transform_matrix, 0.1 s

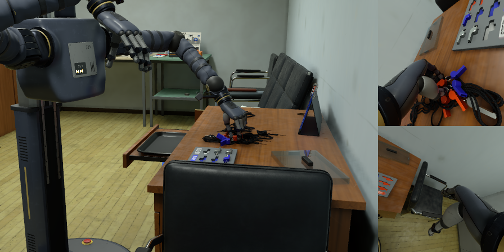R 471 -236 1116, 0 0 -100, 100 0 0, 96, tips 15 -12 123, 21 106 124, 4 106 125, -13 107 122, -28 104 102. L 529 383 788, 12 7 -99, -89 44 -8, 15, tips 15 -26 125, 16 -68 126, 7 -43 74, -10 -40 66, -21 -39 59. Base. Camera 1122 -1148 1234, -45 86 -24, 89 46 1
right matrix: 0.000 1.000 -0.001 0.471 1.000 0.000 0.000 -0.236 0.000 -0.001 -1.000 1.116; gripper: 0.096; thumb: 0.015 -0.012 0.123; index: 0.021 0.106 0.124; middle: 0.004 0.106 0.125; ring: -0.013 0.107 0.122; little: -0.028 0.104 0.102
left matrix: -0.435 -0.892 0.121 0.529 -0.893 0.445 0.074 0.383 -0.120 -0.076 -0.990 0.788; gripper: 0.015; thumb: 0.015 -0.026 0.125; index: 0.016 -0.068 0.126; middle: 0.007 -0.043 0.074; ring: -0.010 -0.040 0.066; little: -0.021 -0.039 0.059
base: 0.000 0.000 0.000

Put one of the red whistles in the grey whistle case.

right matrix: 0.000 1.000 0.000 0.471 1.000 0.000 0.000 -0.236 0.000 0.000 -1.000 1.116
left gripper: 0.009; thumb: 0.015 -0.032 0.125; index: 0.016 -0.062 0.126; ring: -0.010 -0.041 0.065; little: -0.021 -0.039 0.060
